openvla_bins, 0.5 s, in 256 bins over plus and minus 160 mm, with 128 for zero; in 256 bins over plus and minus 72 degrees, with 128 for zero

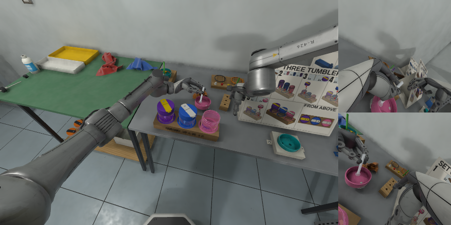R 309 -42 693, 0 66 75, 25 -73 64, 96, tips 9 -7 134, 25 100 138, 7 110 135, -11 43 72. L 166 -111 742, 86 47 -20, -49 68 -55, 3, tips 17 -42 134, 25 -61 136, 6 -61 136, -11 -46 61. Base. Camera 606, 0 -66 -75

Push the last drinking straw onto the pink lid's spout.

130 124 122 128 128 128 236 128 128 128 128 128 128 128 128 128 128 128 128 128 124 125 128 128 128 0 128 128 128 129 128 128 128 128 128 128 128 128 128 128 128
